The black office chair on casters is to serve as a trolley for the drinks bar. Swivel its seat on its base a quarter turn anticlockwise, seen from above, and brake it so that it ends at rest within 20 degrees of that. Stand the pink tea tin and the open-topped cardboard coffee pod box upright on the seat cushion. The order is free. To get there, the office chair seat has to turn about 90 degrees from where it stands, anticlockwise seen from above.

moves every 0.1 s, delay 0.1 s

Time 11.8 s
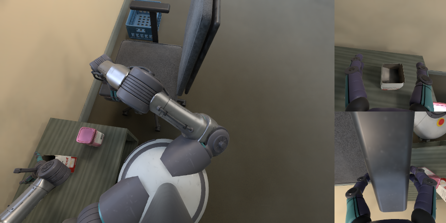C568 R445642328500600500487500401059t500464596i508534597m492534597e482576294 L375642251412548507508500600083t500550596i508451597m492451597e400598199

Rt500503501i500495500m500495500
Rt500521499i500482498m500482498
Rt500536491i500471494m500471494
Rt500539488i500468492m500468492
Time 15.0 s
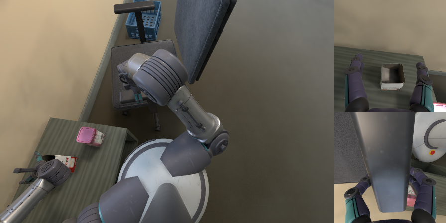C568 R470642325500600500522500402054t500466596i508531597m492531597e496561294 L375642251412548507508500600083t500550596i508451597m492451597e400598199

R522498502500491500500
R523498503500491500500
R524498504501490500500
R524498504501490500500
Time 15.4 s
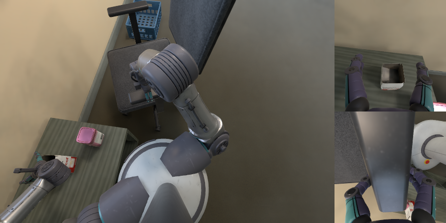C568 R479642327500600499535499406054t500466596i508531597m492531597e501558295 L375642251412548507508500600083t500550596i508451597m492451597e400598199

R523498505501490500500
R523499507501490500500
R523499507501490500500
R523499508500490500500
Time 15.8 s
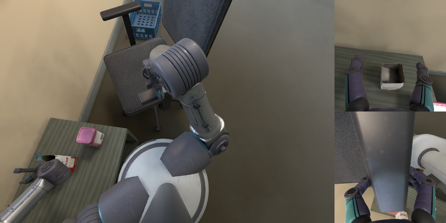C568 R490642329500600500549500413054t500466596i508531597m492531597e506557296 L375642251412548507508500600083t500550596i508451597m492451597e400598199

R523498509500490500500
R523498510501490500500
R522499511501489500500
R522498512501489500500
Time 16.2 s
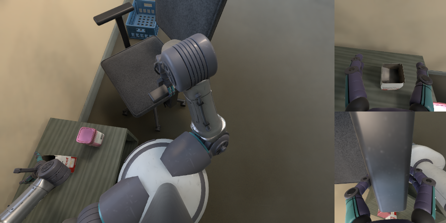C568 R498642333500600500560500420054t500466596i508531597m492531597e509556298 L375642250412548507508500600083t500550596i508451597m492451597e400598199

R522499513501490501500
R521499513500490501500
R520499513500490500500
R519499514501490500500
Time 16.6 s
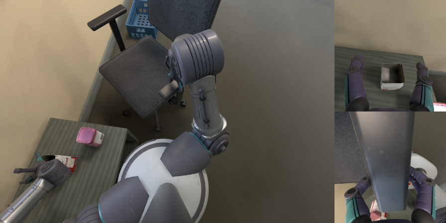C568 R507642339500600499571500430054t500466596i508531597m492531597e513557302 L375642251412548507508500600083t500550596i508451597m492451597e400598199

R519500515501490500500
R519500516501490500500
R517500516500490501500
R516500515500490501500
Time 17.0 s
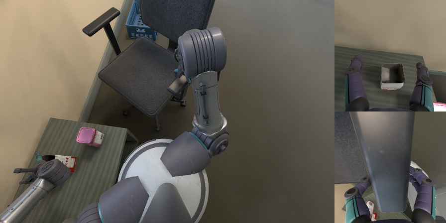C568 R516642347500600500582500443054t500466596i508531597m492531597e516560308 L375642251412548507508500600083t500550596i508451597m492451597e400598199

R515500515501491500500
R514500516501491500500
R513499516500491501500e503508510
R513499516500492501500e502508510
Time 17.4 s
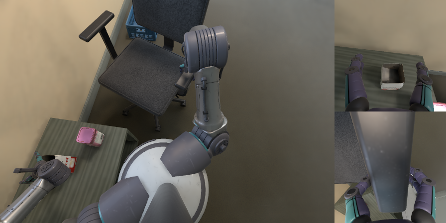C568 R522642353500600500588500453054t500466596i508531597m492531597e518562311 L375642251412548507508500600083t500550596i508451597m492451597e400598199

R512500515501492500500e502509509
R511500515501492500500e502509509
R510500515500492501500e501510510
R510500515500493501500e501510510
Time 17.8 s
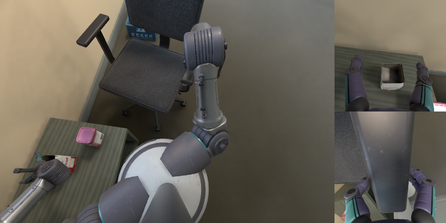C568 R527641360500600500593500464054t500466596i508531597m492531597e518566316 L375642251412548507508500600083t500550596i508451597m492451597e400598199

R509499514500493500500e501510509
R508499513500494500500e501510508
R507500512501494501500e502509508
R506500511501494501500e503508507
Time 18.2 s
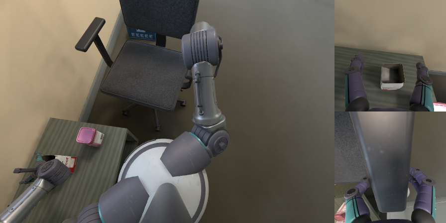C568 R531641367500600500597500474054t500466596i508531597m492531597e518571321 L375642251412548507508500600083t500550596i508451597m492451597e400598199

R506500511500495501500e503509507
R505499510500496501500e503509506
R505499508500496500500e502507505
R504499507500496500500e502506505
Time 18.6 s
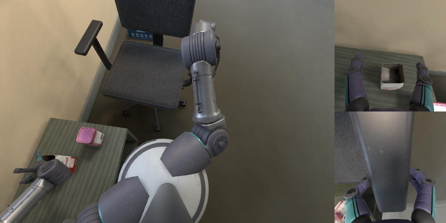C568 R532641372500600500598500481054t500466596i508531597m492531597e519575323 L375642250412548507508500600083t500550596i508451597m492451597e400598199

R503500506500497501500e501506504
R503499505501497501500e501505503
R502499504e500504502
R502499503500498501500e499504502
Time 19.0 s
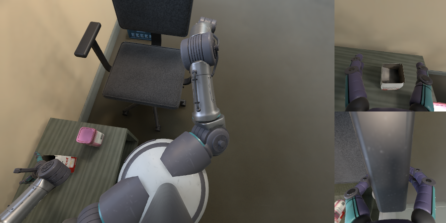C568 R533642374500600500599500485054t500466596i508531597m492531597e519577325 L375642251412548507508500600083t500550596i508451597m492451597e400598199

R501499502e499504502
Re499502501
hold
R500499500
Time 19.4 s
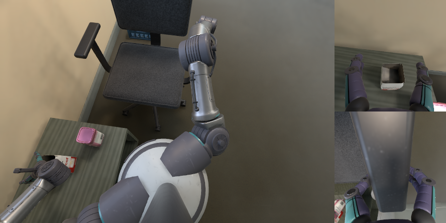C568 R534642375500600500599500487054t500466596i508531597m492531597e518579326 L375642250412548507508500600083t500550596i508451597m492451597e400598199

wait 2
Rt500534491i500473494m500473494
Rt500526496i500483498m500479498
Rt500506503i500504502m500504502
Rt500477496i500530494m500530494
Rt500463484i500537486m500536487
Rt500466482i500531484m500530485
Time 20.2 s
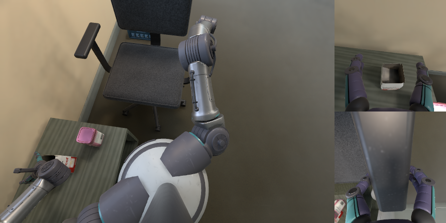C568 R534641375500600500599500487067t500461597i508540598m492540599e518579326 L375642251412548507508500600083t500550596i508451597m492451597e400598199

Ri500516487m500518486
Rt500493493i500508492
R500500500t500497497m500505495
Ri500503497
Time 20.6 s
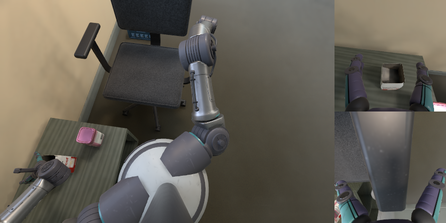C568 R534641375499600500599501487083t500428580i508570583m492571582e518579326 L375642251412548507508500600083t500550596i508451597m492451597e400598199

R500496500
R500492499t500501501i500500499m500499501e496498498
R500485499t500502502e493497496
R500480499t500506506i500496504m500495504e494496496
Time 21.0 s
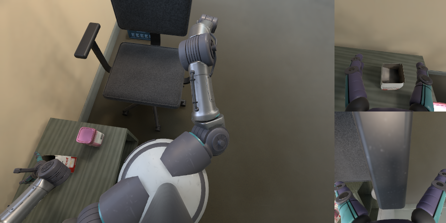C568 R534640375499600500599501487083t500427579i508572581m492573580e518579325 L375642251412548507508500600083t500550596i508451597m492451597e400598199

R499480500500503500500t500502502i500501499m500498502
R496483500499506500500t500503503i500496503m500498502
R490486499498510501500t500508506i500490507m500495504
R483489498497512501500t500501500i500498501m500497502
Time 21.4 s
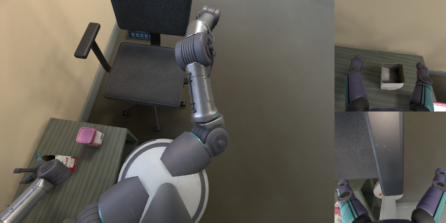C568 R533632375499600499599501483083t500431583i508568585m492569584e516577324 L375642251412547507508500600083t500550596i508451597m492451597e400598199

R476491496497513501500t500499499i500500499m500499500
R469492495497513501500t500502502i500497502m500496503
R464493493498513501500t500501502i500500501m500499501
R463496493498511501500t500503502i500498502m500497502
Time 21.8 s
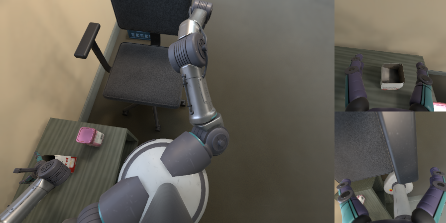C568 R521627373497600495593501462083t500435586i508562588m492564587e508576321 L375642251412548507508500600083t500550596i508451597m492451597e400598199

R466498493498509501500t500512507i500489506m500490506
R471499494498507500500t500497497i500498501m500499501
R479499496499505500500t500497497i500499500m500498501
R487500498499503501500t500498499
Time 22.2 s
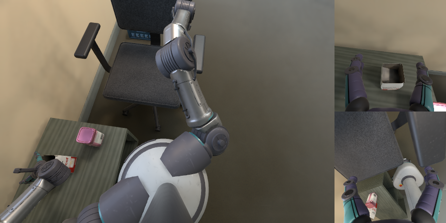C568 R507626370496600493587500451083t500438588i508558592m492560590e502577318 L375642251412548507508500600083t500550596i508451597m492451597e400598199

R494500499t500504503i500498501m500496502
R499500500500500500500t500510506i500493504m500492504
Rt500501501i500501500m500501500
Rt500499500
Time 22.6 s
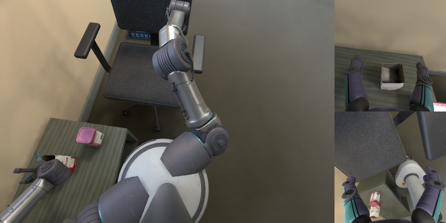C568 R505627369495600492586500449083t500442591i508555593m492555593e502577318 L375642251412548507508500600083t500550596i508451597m492451597e400598199

R500499500
R497501500
R492506501502500502500i500501499
R484512502503501504500e497501499
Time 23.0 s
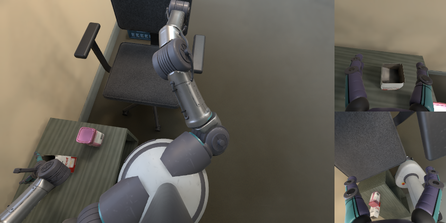C568 R504627369495600492586500449083t500439590i508559591m492559591e501578318 L375642251412548507508500600083t500550596i508451597m492451597e400598199

R474518502503502505500e496503499
R464524501504502507500e493505499
R455529499505503510500e491506498
R446531495505506512500e489507497
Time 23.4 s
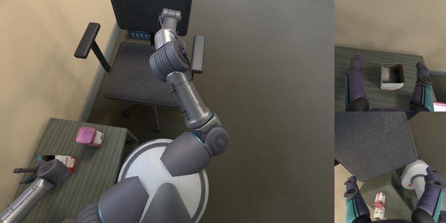C568 R493634370487599497585509448083t500439590i508559590m492559591e499579317 L375642251412548507508500600083t500550596i508451597m492451597e400598199

R439533489504508514500e488508496
R433533481502510515500e487509495
R429532473500512516500e486509494
R428529464498515517500e486509493
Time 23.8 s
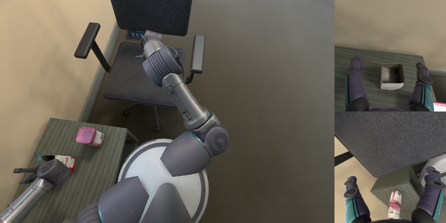C568 R467649365468595505574528439083t500439590i508560590m492560591e494582315 L375641251412548507508500600083t500550596i508451597m492451597e400598199

R430526455495517517500e486509492
R434520447492518517500e486509491
R440515442490519515500e487508490
R448510438488520513500e488508490
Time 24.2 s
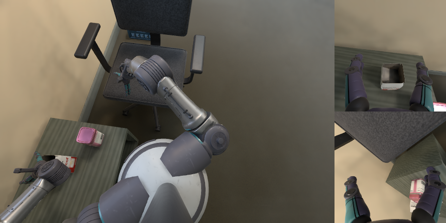C568 R433661342445583509544538419083t500439590i508560590m492560591e486588311 L375642251412548507508500600083t500550596i508451597m492451597e400598199

R456505435486520511500e489507490
R464500435486520508500e489507490
R473496438486518506500
R479493443486516505500
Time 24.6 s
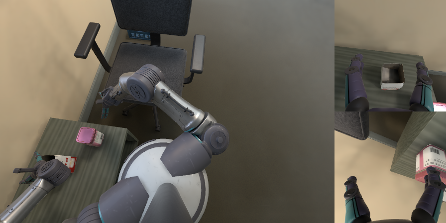C568 R417663318438578511516526405083t500439590i508560590m492560591e482590307 L375641251412548507508500600083t500550596i508451597m492451597e400598199

R486491450487515503500e492503490
R491491456489512501500e494503492
R495491464491510500500e496503495
R498492472493508500500e497502496
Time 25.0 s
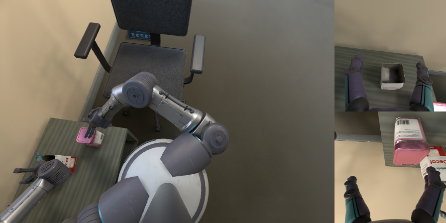C568 R410659293437577510492506401083t500439590i508560590m492560591e479592303 L375642251412548507508500600083t500550596i508451597m492451597e400598199

R499494481495505500500e498501497
R500497490e499501499
R500498496
hold
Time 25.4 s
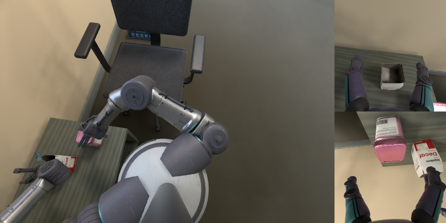C568 R410657286438578509485500401083t500439590i508560590m492560591e479592302 L375642251412548507508500600083t500550596i508451597m492451597e400598199

hold
R500500501t500503501i500498501m500498501
R500502501i500497502
R499504501t500502501m500498501e500507503
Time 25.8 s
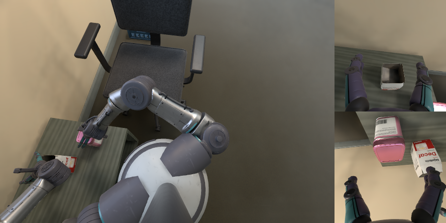C568 R410657286438578509485500401083t500442591i508558591m492558591e478592302 L375642251412548507508500600083t500550596i508451597m492451597e400598199

R497507500500500499500e499512503
R496511500e497515501
R494516500499500498500e497519500
R492519501e495526499
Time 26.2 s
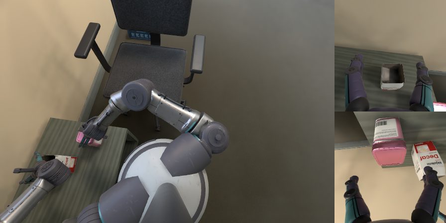C568 R408661286439578509485500401083t500442591i508557592m492558592e478597303 L375642251412548507508500600083t500550596i508451597m492451597e400598199

R491522501500500498500e497529498
R492524501500500497500e497531495
R492524501500501497500e497529491
R493522501500500498500e497527490
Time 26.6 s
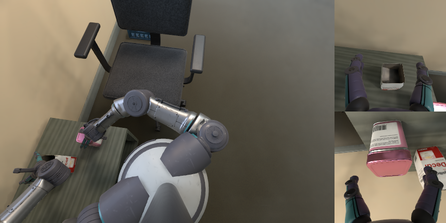C568 R404672287442581509485500401083t500442591i508557592m492557592e476612300 L375641251412548507508500600083t500550596i508451597m492451597e400598199

R494518501499500498500e499521490
R495513501e498516490
R497508500500500499500e499512493
R498505500e501509496
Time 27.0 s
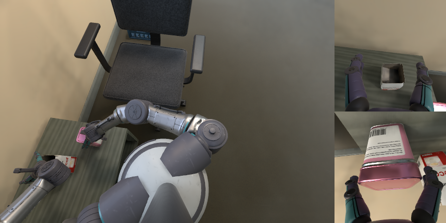C568 R402678287444583508485500401083t500442591i508557592m492557592e475620297 L375642251412548507508500600083t500550596i508451597m492451597e400598199

R499502500
hold
hold
Ri500497502m500497502
Ri500494504m500493504
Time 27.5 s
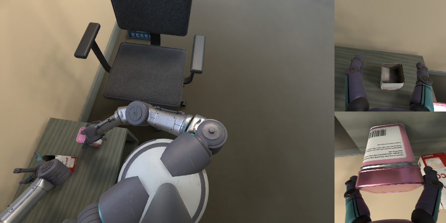C568 R402679287444583508485500401083t500442591i508557592m492557592e475621296 L375642251412548507508500600083t500550596i508451597m492451597e400598199

Ri500491504m500490504
Rm500489503
Ri500501499m500490502
Rm500490501
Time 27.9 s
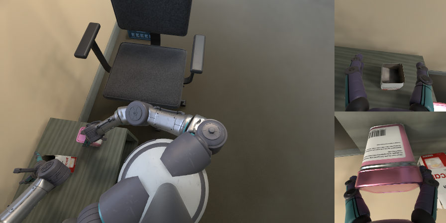C568 R402679287444583508485500401083t500442591i508550595m492546596e475621296 L375642251412548507508500600083t500550596i508451597m492451597e400598199

Rt500506503i500491503m500496501
Rt500518507i500481505m500488503
Rt500529508i500472505m500479503
Rt500529506i500478503m500474502
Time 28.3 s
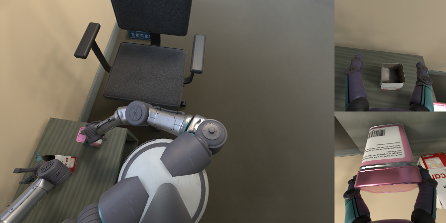C568 R402679287444583508485500401083t500448594i508544597m492543597e475621296 L375642251412548507508500600083t500550596i508451597m492451597e400598199

Ri500482502m500474501
Rt500524505m500473501
Ri500483503m500472501
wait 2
R500499500
R500497500
R500493500
R500490500
